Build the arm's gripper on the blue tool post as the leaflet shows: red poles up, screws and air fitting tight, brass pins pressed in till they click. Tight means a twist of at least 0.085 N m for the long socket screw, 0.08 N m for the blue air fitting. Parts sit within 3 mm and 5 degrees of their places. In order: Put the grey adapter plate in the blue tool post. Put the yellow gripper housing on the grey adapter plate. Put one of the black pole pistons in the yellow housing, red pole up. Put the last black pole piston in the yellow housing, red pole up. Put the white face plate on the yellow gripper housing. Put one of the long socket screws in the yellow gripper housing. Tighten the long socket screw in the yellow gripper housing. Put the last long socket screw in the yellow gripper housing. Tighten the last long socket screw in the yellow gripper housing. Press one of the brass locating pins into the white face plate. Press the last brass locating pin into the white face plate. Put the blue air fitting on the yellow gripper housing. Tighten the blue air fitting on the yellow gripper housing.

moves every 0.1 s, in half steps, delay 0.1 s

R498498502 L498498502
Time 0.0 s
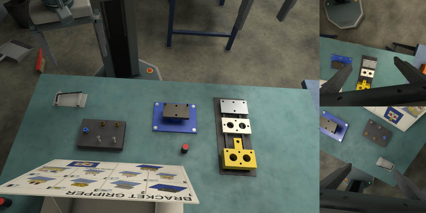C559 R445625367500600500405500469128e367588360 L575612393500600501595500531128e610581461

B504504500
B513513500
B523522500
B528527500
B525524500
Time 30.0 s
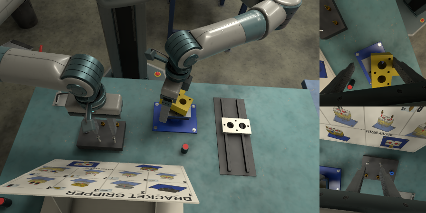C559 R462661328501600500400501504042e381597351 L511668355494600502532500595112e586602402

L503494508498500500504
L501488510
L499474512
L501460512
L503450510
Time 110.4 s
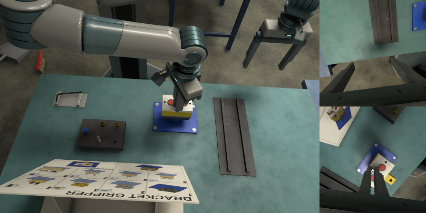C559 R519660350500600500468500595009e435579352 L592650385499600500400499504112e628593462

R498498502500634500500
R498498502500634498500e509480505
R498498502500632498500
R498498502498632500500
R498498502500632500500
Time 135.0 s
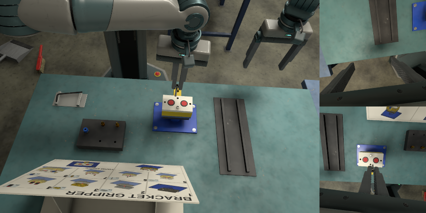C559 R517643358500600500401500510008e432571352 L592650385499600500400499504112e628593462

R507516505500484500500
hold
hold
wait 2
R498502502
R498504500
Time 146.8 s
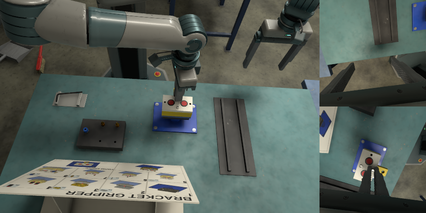C559 R519660359500600500494500600009e436576352 L592650385499600500400499504112e628593462

R498498502500632500500
R498496502500634498500e509476507
R498496502500634498500
R498496502500634500500
R498496502500634500500
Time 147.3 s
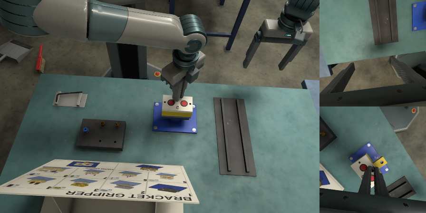C559 R520660359500600500579500561009e437572354 L592650385499600500400499504112e628593462

R498498502500634500500
R498496502500632500500
R498496502500632500500e515470513
R498496502500632500500
R498496502498634500500
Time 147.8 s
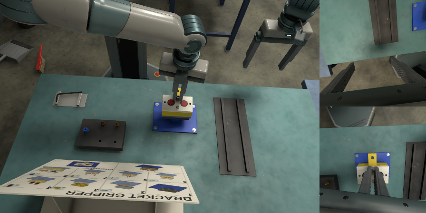C559 R520660358500600500595500469009e438566356 L592650385499600500400499504112e628593462

R498496502498634500500
R496496502500628500500
R496496502500598500500
R496496502500564500515
R496496502500532500507
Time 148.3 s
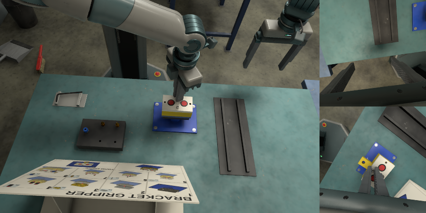C559 R519660358500600500537500407009e441559359 L592650385499600500400499504112e628593462

R496498502500514500500
hold
R498500500
hold
hold
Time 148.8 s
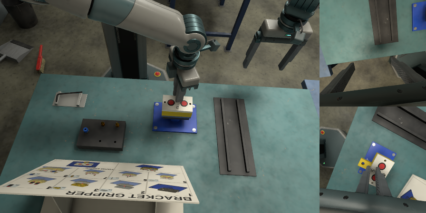C559 R519660358500600500528500404016e441558359 L592650385499600500400499504112e628593462

hold
R496498502500456500500
R496498502500412500500
R498498502500378500500
R498498500500368500500
R498498500500366500500
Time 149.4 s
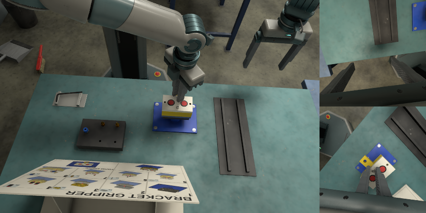C559 R519660358499600500562500422016e440561358 L592650385499600500400499504112e628593462

R498498500500366500500
R496498502500366500500e493532489
R496498502500366500500
R498498502500364498500
R498498500500364500500
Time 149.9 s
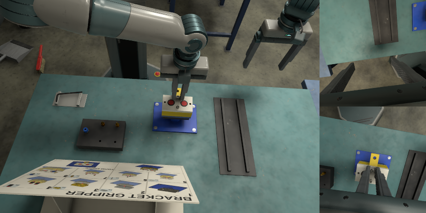C559 R520660359499600500600501509016e438568355 L592650385499600500400499504112e628593462

R498498500500364500500
R498500500500366500500
R498498502500366500500e497524494
R496500502500366500500
R498498502500364500500
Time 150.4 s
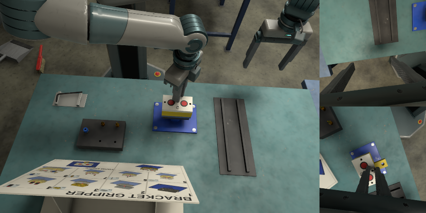C559 R520660359500600500548500588016e436574353 L592650385499600500400499504112e628593462

R496498502500364500500
R498498500500364500500
R496498500500366500500e500520496
R496500502500366500500
R498500502500364500500
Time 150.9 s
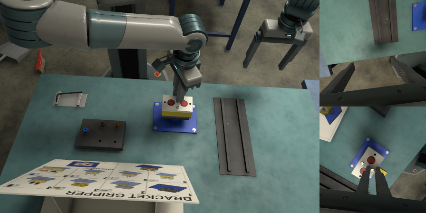C559 R519660359500600500452500588016e436578352 L592650385499600500400499504112e628593462

R498500502500364500500
R498498502500364500500
R496498502500366500500
R496498502500366500500e506512499
R498498500500366500500
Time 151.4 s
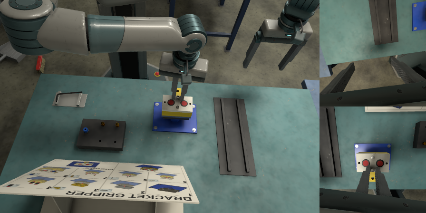C559 R519660359500600500400500509016e435583351 L592650385499600500400499504112e628593462

R498496500500364500500
R498498502500364500500
R496498502500364500500
R496500502500364500500
R496498500498372500500
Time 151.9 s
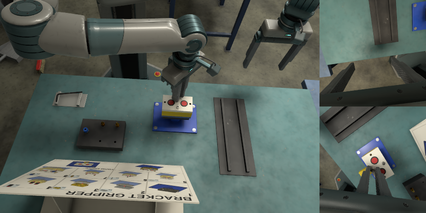C559 R519660359500600501438501421016e435585351 L592650385499600500400499504112e628593462

R498498500498410500500
R498498502498452500500
R498498502500482500500
R498498502500496500484
hold
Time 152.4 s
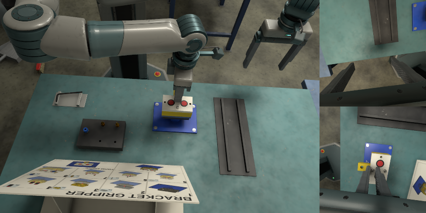C559 R519660358500600500493500400016e435587350 L592650385499600500400499504112e628593462

hold
hold
R498498502500506500500e506496501
R498498502500542500500e504492502
R498498502500584500500
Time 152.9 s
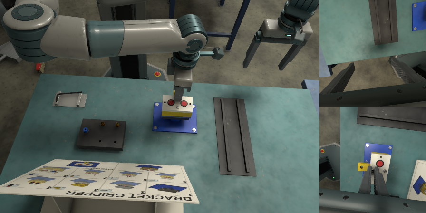C559 R519660358500600500491500400009e435587350 L592650385499600500400499504112e628593462

R498498502500616500500
R498498502500628500500
R498498502500632500500
R498498502500634498500e502488502
R498498502500634498500
